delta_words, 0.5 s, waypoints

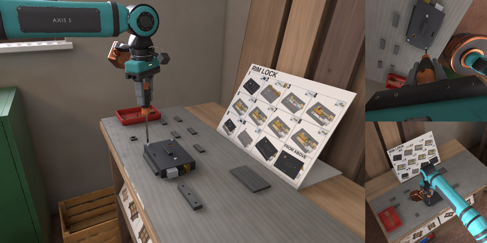R -113 264 759, 0 100 1, -45 1 -89, 33. Camera 478, 0 41 91, 100 0 0

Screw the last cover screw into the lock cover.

R right 2 up 2 ccw 38 close 10
